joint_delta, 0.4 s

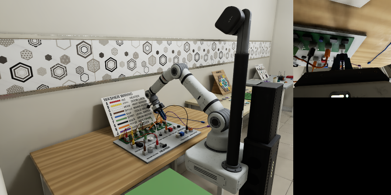R joints 5 46 83 -11 84 165, 560 -82 888, -55 -14 -82, 26 -97 -1, 12. Torso joints 455. Base. Camera -384 958 1415, 72 -65 -25, -68 -73 -3

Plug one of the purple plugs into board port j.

R500507503500491502488 B500500500
